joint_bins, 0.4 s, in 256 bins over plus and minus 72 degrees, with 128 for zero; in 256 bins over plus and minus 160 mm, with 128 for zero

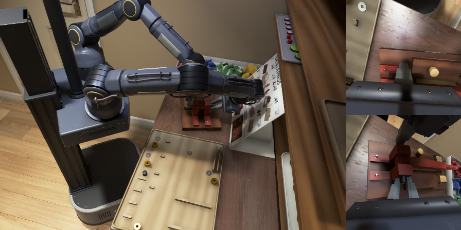R joints 32 62 28 57 -12 89 6, 526 -261 854, -34 58 -74, 31 81 50, 17. L joints -52 73 -7 64 -7 60 33, 416 -217 850, -2 1 -100, 36 93 0, 0. Torso joints 505. Base. Camera 1 -945 1601, 30 65 -70, 92 -39 3

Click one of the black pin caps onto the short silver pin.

128 128 128 129 128 127 128 0 128 129 128 127 128 129 128 1 128 128 128 128
